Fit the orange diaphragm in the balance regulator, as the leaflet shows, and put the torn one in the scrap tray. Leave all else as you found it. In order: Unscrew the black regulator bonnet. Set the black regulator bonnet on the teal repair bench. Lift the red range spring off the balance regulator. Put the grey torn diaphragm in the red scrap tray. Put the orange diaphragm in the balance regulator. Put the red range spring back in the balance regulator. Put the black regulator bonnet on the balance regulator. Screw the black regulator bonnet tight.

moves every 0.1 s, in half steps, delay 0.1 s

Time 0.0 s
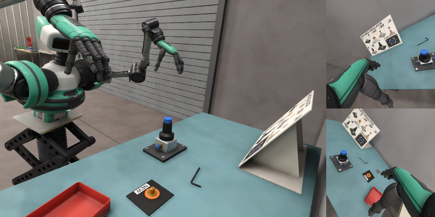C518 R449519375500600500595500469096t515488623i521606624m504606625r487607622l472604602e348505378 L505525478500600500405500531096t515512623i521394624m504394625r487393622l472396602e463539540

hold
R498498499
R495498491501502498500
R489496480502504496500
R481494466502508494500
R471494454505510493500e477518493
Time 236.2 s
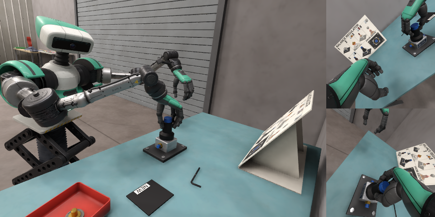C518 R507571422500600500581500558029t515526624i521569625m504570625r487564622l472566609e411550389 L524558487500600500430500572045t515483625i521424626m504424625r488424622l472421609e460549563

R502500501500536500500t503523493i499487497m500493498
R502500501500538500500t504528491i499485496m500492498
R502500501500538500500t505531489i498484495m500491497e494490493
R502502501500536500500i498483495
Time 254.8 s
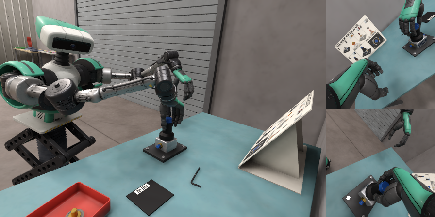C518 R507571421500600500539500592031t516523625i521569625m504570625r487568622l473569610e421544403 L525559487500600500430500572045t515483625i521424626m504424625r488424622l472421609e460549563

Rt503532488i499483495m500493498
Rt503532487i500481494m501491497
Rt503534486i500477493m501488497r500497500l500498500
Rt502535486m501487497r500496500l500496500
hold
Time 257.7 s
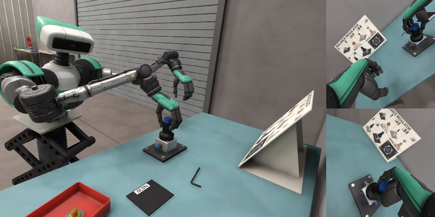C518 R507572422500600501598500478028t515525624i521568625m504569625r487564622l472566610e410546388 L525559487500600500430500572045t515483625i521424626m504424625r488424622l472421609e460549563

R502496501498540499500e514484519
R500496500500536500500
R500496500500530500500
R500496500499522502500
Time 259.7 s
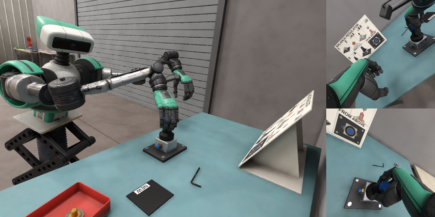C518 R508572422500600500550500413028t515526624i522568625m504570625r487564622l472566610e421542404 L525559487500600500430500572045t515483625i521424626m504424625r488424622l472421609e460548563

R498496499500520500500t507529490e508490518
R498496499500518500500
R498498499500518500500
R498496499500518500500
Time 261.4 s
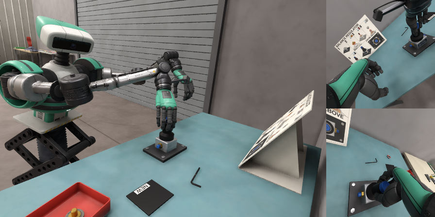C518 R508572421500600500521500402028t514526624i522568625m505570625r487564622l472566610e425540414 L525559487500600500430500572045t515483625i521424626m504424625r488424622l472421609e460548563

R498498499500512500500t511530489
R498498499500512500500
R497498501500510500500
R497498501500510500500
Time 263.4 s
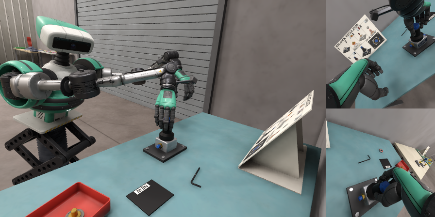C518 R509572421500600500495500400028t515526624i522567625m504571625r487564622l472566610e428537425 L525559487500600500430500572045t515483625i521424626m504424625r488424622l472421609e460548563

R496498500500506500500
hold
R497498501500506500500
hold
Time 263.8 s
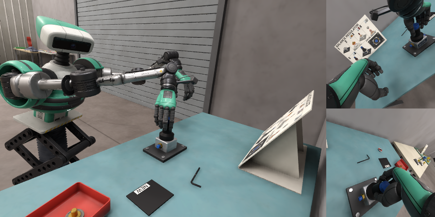C518 R508572421500600500493500400028t515526624i523567625m503571625r487564622l472566610e428537427 L525559487500600500430500572045t515483625i521424626m504424625r488424622l472421609e460548563

hold
R496498498500504500500t512528489i497484495
hold
hold
Rt507515496i498492498m501494498
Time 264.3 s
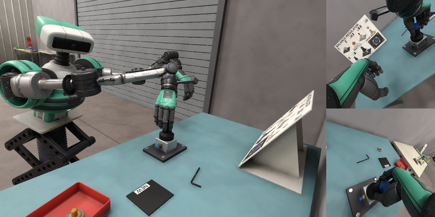C518 R508572421500600500491500400028t515526624i522567625m503571625r487564622l472566610e428536428 L525559487500600500430500572045t515483625i521424626m504424625r488424622l472421609e460548563

Rt500499500i501500500m500499500
Ri500501500m500501500r500501500l500501500
Rt500499500i500502500m500501500r500502500l500502500
Rt500499500i500502500m500502500r500503500l500503500
Rt500498500i500502500m500503500r500504500l500504500
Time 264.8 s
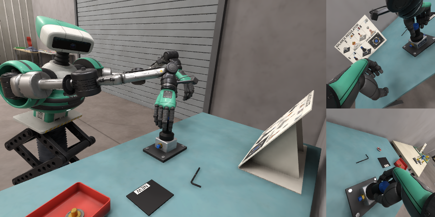C518 R508572421500600500490500400032t515523624i523569626m503572625r487565622l472566610e428536428 L525559487500600500430500572045t515483625i521424626m504424625r488424622l472421609e460548563

Rt500491500i499508500m500508500r500511500l500512500
Rt500486500i499513500m500513500r500512500l500517500
Ri499512500r500512500l501513499
Ri499507500m501505500r500510500l501507499
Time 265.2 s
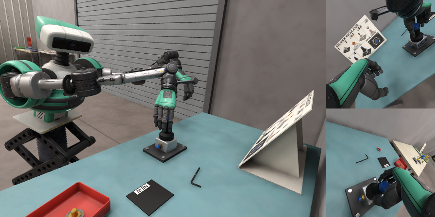C518 R508572421500600500490500401053t515513624i522580626m503583626r487577622l472582610e428536428 L525559487500600500430500572045t515483625i521424626m504424625r488424622l472421609e460548563

Rt500498500m501500500l500503499
hold
R499496502500498500500 Lt500504500i500495500m500495500r500495500l500496500
R499488502500494500500 L497498503t500510500i500490500m500490500r500489500l500490500
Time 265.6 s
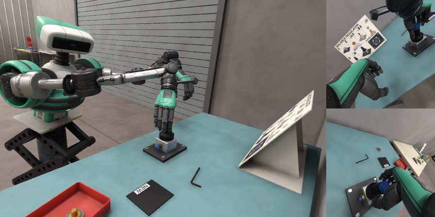C518 R508572421500600500490500401060t515509624i521584626m504585626r487585622l473586609e428536429 L525559487500600500430500572045t515483625i521424626m504424625r488424622l472421609e460548563

R500480500500488500500e493484480 L495496507t500515500i500485500m500485500r500485500l501488500
R498472499500482500500e492474471 L494494508t500517500i500483500m500483500r500483500l501488498
R498464499502476501500 L494492508t500518499i500484500m500482500r500486499l500489496
R500456500502472501500 L492492510t500515498i500489499m500485500r500488500l499488494
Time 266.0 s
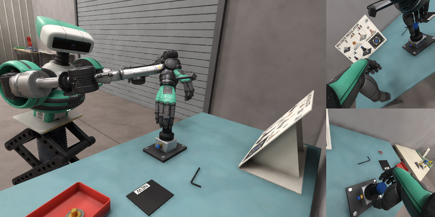C518 R508567421500600499501499400060t515509624i521584626m504585626r487585622l472586609e427533425 L524558488500600500430500572080t515501625i521405626m504406625r487405622l473406607e460549564

R499452502500470500500t500495500i500505500m500505500r500505500l501502501 L491492511i500492498r500492500
R498452499501468498500t500489500i500511500m500511500r500511500l501507499 L492492514r500494500
R492458494501470498500t500484500i500515500m500515500r500515500l500510497 L491492516t500501500l500499500
R484466487500472500500t500483499i500516499m500517500r500517499l499514494 L492494514
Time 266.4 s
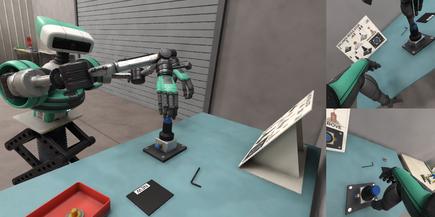C518 R508558422500600500521500402070t515504624i521589626m504590626r487590622l473590609e424529417 L522556491500600500430500572096t515512623i521398625m504394625r487395622l472396602e459548566

R476476479500474500500 L490494513r500499500
R468484472500476500500i500505499l499507496 L490492513l500499500
R464490468502476501500 L492492514
R462492467502476501500 L491492511
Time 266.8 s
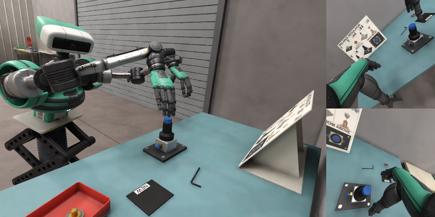C518 R502552416501600500542499409096t515488623i521606624m504606626r487607621l472602603e419527404 L520555494500600500430500572096t515512623i521397625m504394625r487393622l472396603e458548569

R464492468500476500500e456500439 L491492511
R463490470500476500500 L492492514
R461490469501478503500 L491492516
R461490469501478503500 L492492514
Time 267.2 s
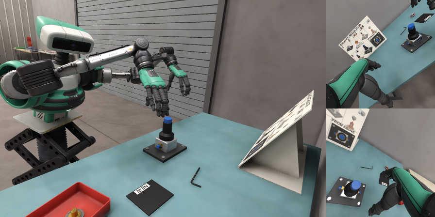C518 R494551409501600500558500418096t515488623i521606624m504606626r487607621l472601604e409528391 L519553497500600500430500572096t515512623i521397625m504394625r487393622l472397603e457548571

R462490467500476500500 L492492514
R464490468500476500500 L492492514
R462490467500476500500 L491492511
R464490468500476500500 L494494510
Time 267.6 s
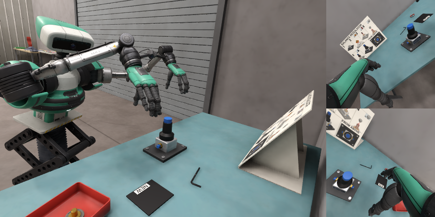C518 R486549402500600500571500430096t515488623i521605624m504606626r487607621l472601604e400530381 L517552500500600500430500572096t515512623i521397625m504394625r487393622l472397603e456548574

R464490468502476501500 L494496508
R464492468502478501500e451506471 L495496507
R462490467500478500500e449506472
R461490469500476500500e449506477 L499498502e499496502
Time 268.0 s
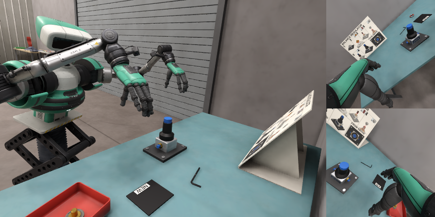C518 R478547395500600500583500444096t515488623i521605624m504606626r487607621l472601604e389532373 L516551502500600500430500572096t515512623i521397625m504394625r487393622l472397603e456548575

R462492467499476502500
R462488467500476500500
R465492470502478501500
R471492475500482500500
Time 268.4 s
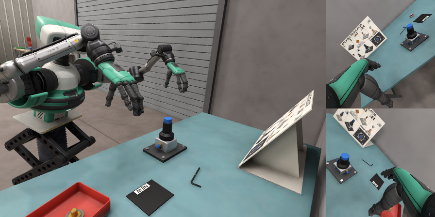C518 R471545389500600500591500458096t515488623i521605624m504606626r487607621l472601604e378534368 L516551502500600500430500572096t515512623i521397625m504394625r487393622l472397603e455547575

R478494480500486500500
R483496484500490500500
R489496491500494500500
hold
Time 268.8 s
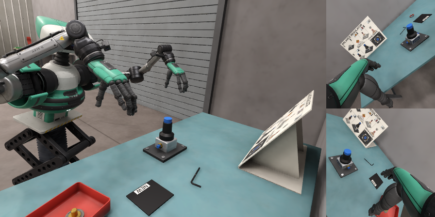C518 R465544384501600500595499469096t515488623i521605624m504606626r487607621l472601604e371536366 L516551502500600500430500572096t515512623i521397625m504394625r487393622l472397603e455548575

hold
hold
hold
hold
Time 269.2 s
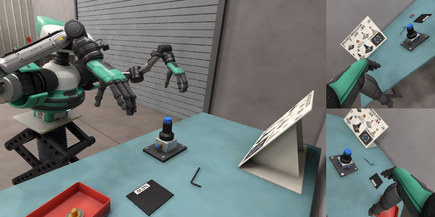C518 R465544384500600500595500469096t515488623i521605624m504606626r487607621l472601604e371536366 L516551502500600500430500572096t515512623i521397625m504394625r487393622l472397603e455548575

hold
hold
hold
hold
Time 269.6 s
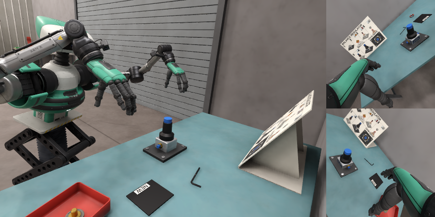C518 R465544384500600500595500469096t515488623i521605624m504606626r487607621l472601604e371536366 L516551502500600500430500572096t515512623i521397625m504394625r487393622l472397603e455548575

hold
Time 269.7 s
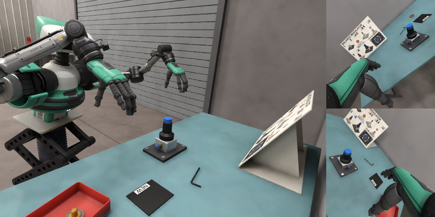C518 R465544384500600500595500469096t515488623i521605624m504606626r487607621l472601604e371536366 L516551502500600500430500572096t515512623i521397625m504394625r487393622l472397603e455548575

hold
hold
hold
hold
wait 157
done
